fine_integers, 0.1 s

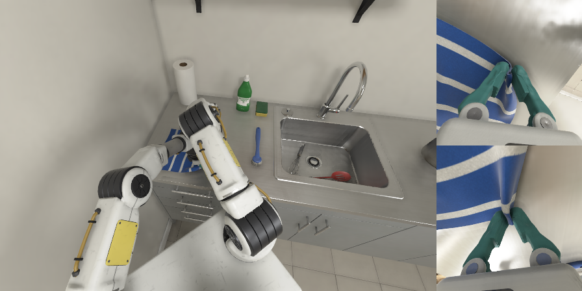R 511 -372 935, -3 -7 -100, 71 -71 2, 3. L 413 -255 935, -12 -21 -97, -81 58 -2, 2. Camera 6 -47 1658, 50 -35 -79, -57 -82 0
51150,-37193,93472,28551,11843,-850,299,41327,-25468,93478,13304,-26093,1931,242

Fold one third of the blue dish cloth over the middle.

51514,-36751,95207,28026,11602,-982,576,41611,-25056,95221,13195,-26026,2589,451
